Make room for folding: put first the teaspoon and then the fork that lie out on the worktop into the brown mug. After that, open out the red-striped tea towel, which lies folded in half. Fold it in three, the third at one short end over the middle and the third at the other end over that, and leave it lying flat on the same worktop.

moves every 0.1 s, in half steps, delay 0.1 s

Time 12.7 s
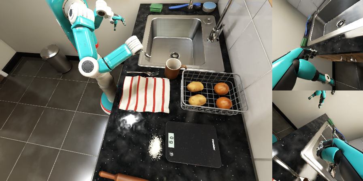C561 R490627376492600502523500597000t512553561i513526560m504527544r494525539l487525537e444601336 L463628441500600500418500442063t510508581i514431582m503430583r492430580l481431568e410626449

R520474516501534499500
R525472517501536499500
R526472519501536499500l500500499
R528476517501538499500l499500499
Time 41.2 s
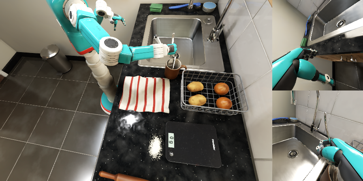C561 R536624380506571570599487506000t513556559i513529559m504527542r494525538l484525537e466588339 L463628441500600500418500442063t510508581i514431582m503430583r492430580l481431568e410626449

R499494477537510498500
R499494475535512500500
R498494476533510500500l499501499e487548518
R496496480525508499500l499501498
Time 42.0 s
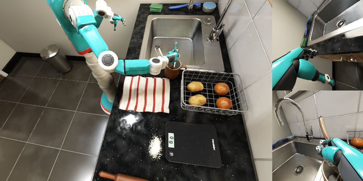C561 R537622373515541590599487489000t513556559i513529559m504527542r494525538l483526535e461601343 L463628441500600500418500442063t510508581i514431582m503430583r492430580l481431568e410626449

hold
Rt500483514i500500510m500502523r499501523l503501523
Rt497453522i502523524m499524539r498528541l500524536
Rt497451521i502524521l493545529
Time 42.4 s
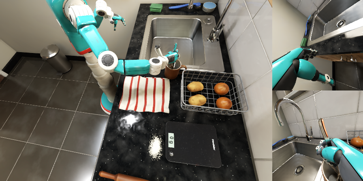C561 R537622373515541590599487489000t511551564i514530571m504525562r493526561l486525556e461601343 L463628441500600500418500442063t510508581i514431582m503430583r492430580l481431568e410626449

Rt498455517i502526512r499526518l495533515
Rm500513504r500512503l501515500
Rt500488501i499507501m500508502r500506501
Ri499502500l502499501
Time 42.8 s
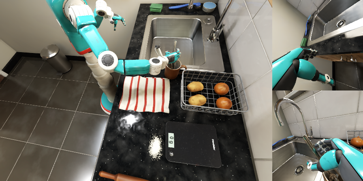C561 R537622373515541590599487489037t509507581i515556583m503552582r492553580l481559571e462601343 L463628441500600500418500442063t510508581i514431582m503430583r492430580l481431568e410626449

hold
Ri499499499r500502500
R497498500l500499500
Rr500502501l499501500
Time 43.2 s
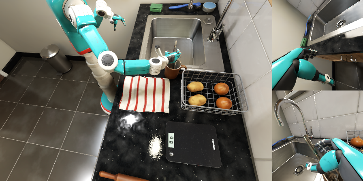C561 R537622373515541590599487489040t509506582i514556583m503556583r492555580l482558572e462601343 L463628441500600500418500442063t510508581i514431582m503430583r492430580l481431568e410626449

Rl500501500
Rr499502501l500499500
Rr499502500
Rt501507500i500494500m500494500r500495500l500496500
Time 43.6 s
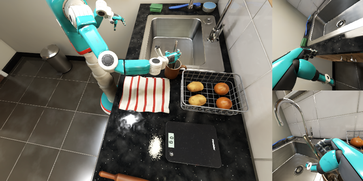C561 R537622373515541590599487489040t509506582i514556582m503556583r492556581l482558572e462601343 L463628441500600500418500442063t510508581i514431582m503430583r492430580l481431568e410626449

R496494496t501506500i500497500m500499500r500494499l500494500
R494490489t501518497i500491499m500495499r500493500l500494500
R489482479t503530490i500484497m500492498r500494500l500494500
R486476468497500500500t500502501i500496501m500495500l500497500
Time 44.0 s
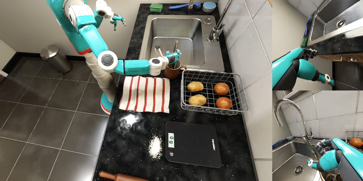C561 R537620370515541590599487489015t511523579i514546582m503550582r492549581l482550572e461600342 L463628441500600500418500442063t510508581i514431582m503430583r492430580l481431568e410626449

R481470458490500502500t499494503i500499501m500496501r500496500l500496500e487482482
R474466452480502504500t499494503i500501501m500500501
R465468452473504505500t499495501i500501500m500498500
R459474456469504507500
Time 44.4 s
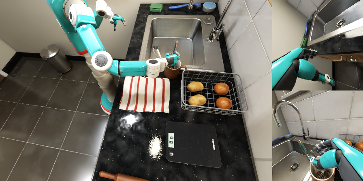C561 R532614360516552584599488489014t510521581i514544582m503546583r492545581l482547572e456595336 L463628441500600500418500442063t510508581i514431582m503430583r492430580l481431568e410626449

R452484464466504507500i500501500
R445492471463504507500e450486481
R440500477462504509500e446502488
R438504479465506509500e446508494
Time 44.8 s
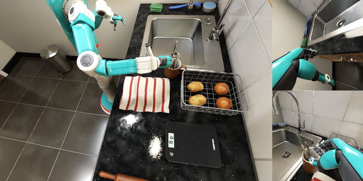C561 R522613353514573567599491489018t510517582i514545582m503545582r492545581l482546572e445591332 L463628441500600500418500442063t510508581i514431582m503430583r492430580l481431568e410626449

R435510479465506509500e448510498
R433516479463504507500e446514502
R430524479462504509500e445524509
R427532476464504510500e441530517
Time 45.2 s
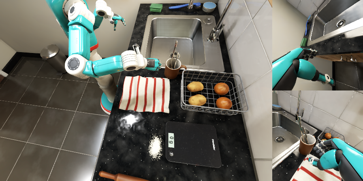C561 R508617348512588545599493487018t510517582i514545582m503545582r492545581l482546572e433594332 L463628441500600500418500442063t510508581i514431582m503430583r492430580l481431568e410626449

R424538473465504509500e439542528
R421544474465504509500e438548538
R421548476466504507500e441552549
R424550479469504507500e443548556
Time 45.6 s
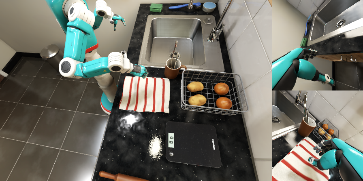C561 R492627341508597521599495485018t510517582i514545582m503545582r492545581l482546572e419604340 L463628441500600500418500442063t510508581i514431582m503430583r492430580l481431568e411626449

R430556482472504507500e446534556
R436560484478502507500
R443558488483502504500
R450552489487502502500
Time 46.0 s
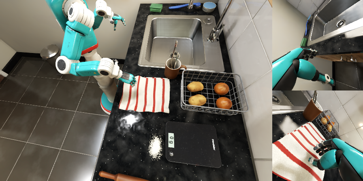C561 R480638337505600506599496484018t510517582i514545582m503545582r492545581l482546572e411608348 L463628441500600500418500442063t510508581i514431582m503430583r492430580l481431568e410626449

R463540493492502503500
R476526497494500503500
R487510499
R494502500
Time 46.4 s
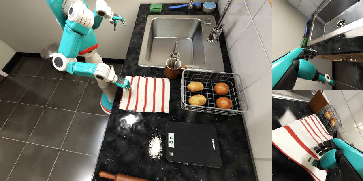C561 R474645336503600500599497484018t510517582i514545582m503545582r492545581l482546572e404609354 L463628441500600500418500442063t510508581i514431582m503430583r492430580l481431568e411626448

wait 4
R500500500
hold
R500500500
hold
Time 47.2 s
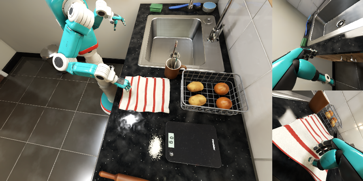C561 R474645336503600500599497484018t510517582i514545582m503545582r492545581l482546572e405609354 L463628441500600500418500442063t510508581i514431582m503430583r492430580l481431568e410626448

hold
hold
R497510500
R497522500
R499530501
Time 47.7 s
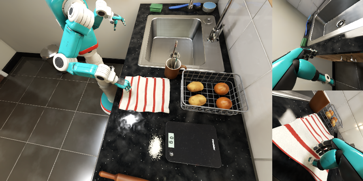C561 R474648336503600500599497483018t510517582i514545582m503545582r492545581l482546572e405610355 L463628441500600500418500442063t510508581i514431582m503430583r492430580l481431568e410626448

R499534501
R497526500
R496514502
R490506502
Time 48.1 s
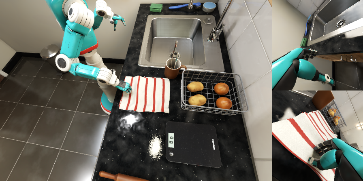C561 R474653336503600500599497483017t509518582i514545582m503545582r492545581l482546572e406611356 L463628441500600500418500442063t510508581i514431582m503430583r492430580l481431568e410626448

R482504502e486490501
R472502504t501497501e476480500
R465502506e469470498 L497498500
R465502506t501494502e472470498
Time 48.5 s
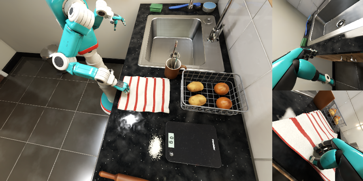C561 R470653337503600500599497484015t510521581i514545582m503546582r492545581l482546572e402608356 L463628441500600500418500442063t510508581i514431582m503430583r492430580l481431568e411626448

R471500505t501493502e479476499
R482494505m500498501e487480496
R494486503t500493501e494482489
R514476508t500494501m500499500e505490483
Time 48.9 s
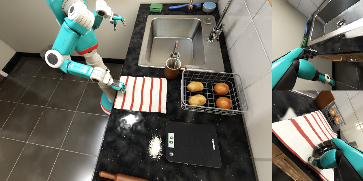C561 R466652337503600500599497483020t510515583i514545582m503545583r492545581l482546572e399603355 L463628441500600500418500442063t510508581i514431582m503430583r492430580l481431568e411626448

R536468517t499500500e518506484
R561474531t500503499m500501499e540532486
R581482545m500501500
R593486550
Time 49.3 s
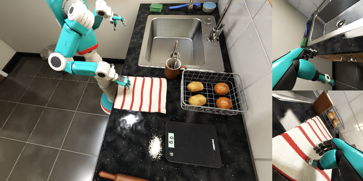C561 R478647343503600500599497484019t510516582i514545582m503545582r492545581l482546572e407609351 L462628441500600500418500442063t510508581i514431582m503430583r492430580l481431568e411626448

R590488547
R571490538
R546494526
R520496513499500499500
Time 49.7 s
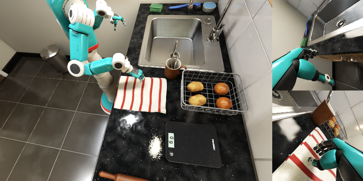C561 R494645351503600500599497483018t510517582i514545582m503545583r492545581l482546572e422617351 L463628441500600500418500442063t510508581i514431582m503430583r492430580l481431568e411626449

hold
R499498501
hold
hold
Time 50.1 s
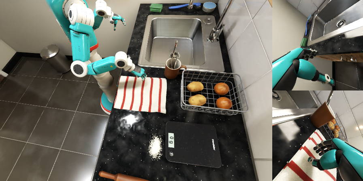C561 R495645352503600499599497483018t510517582i514545582m503545583r492545581l482546572e423617351 L463628441500600500418500442063t510508581i514431582m503430583r492430580l481431568e411626448

R489500503t500488500i500513500m500512500r500510500l500512500
R479502505t500484500i500516500m500515500r500516500l500514499
R462506509497500500500m500514500r500514500e466488504
R448508512494500500500l500506498e452480502
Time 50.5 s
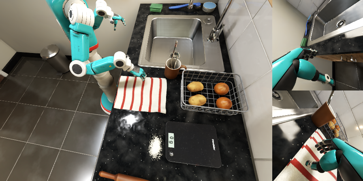C561 R492646353503600499599497483041t510506582i514557583m503557583r492556581l481558572e421617351 L463628441500600500418500442063t510508581i514431582m503430583r492430580l481431568e411626448

R434508515493500502500i500502500e440478512
R427510517493500502500l500503499
R431510516493500502500
R442508512494500500500e449474523
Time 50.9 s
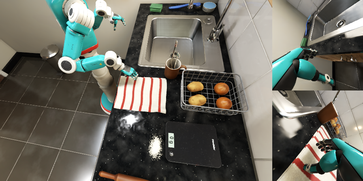C561 R477648356502600493599497483050t510501582i514561583m503561583r492561581l482562571e405611356 L463628441500600500418500442063t510508581i514431582m503430583r492430580l481431568e411626448

R458506510496500502500e465474509
R472504507497500500500e479480502
hold
hold
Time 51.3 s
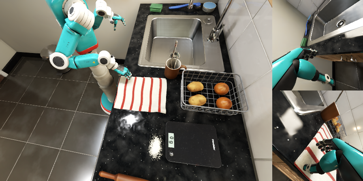C561 R471649357502600491599496483050t510501582i514561583m503561583r492561581l482562571e400607358 L463628441500600500418500442063t510508581i514431582m503430583r492430580l481431568e411626448

hold
R499504501
R497510503e503498494
R497514503e505496491
R497516500e505498491
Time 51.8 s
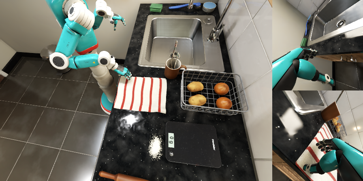C561 R471651357502600491599496484050t510501582i514561583m503561583r492561581l482562571e400607357 L463628441500600500418500442063t510508581i514431582m503430583r492430580l481431568e411626448

R497512500e504498493
R497506500e504498493
hold
hold
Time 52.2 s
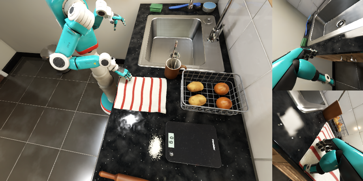C561 R471653357502600491599496484050t510501582i514561583m503561583r492561581l482562571e401607356 L463628441500600500418500442063t510508581i514431582m503430583r492430580l481431568e411626448

hold
Rt500507500i500494500m500495499r500496500l500496501
Rl500495501
Rm500495500l500495501
Rt500506500i500495500m500495500r500496500l500495500
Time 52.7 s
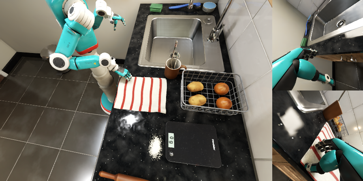C561 R471653357502600491599497484041t510505582i514556583m503556582r492557581l482557572e401607355 L463628441500600500418500442063t510508581i514431582m503430583r492430580l481431568e411626448

Rt500506500i500495500m500495500r500495500l500495500
Ri500495500m500495500l500496500
Rt500505500i500495500m500495500r500495500l500495500
Rt500505500i500495500m500495500r500495500l500495500
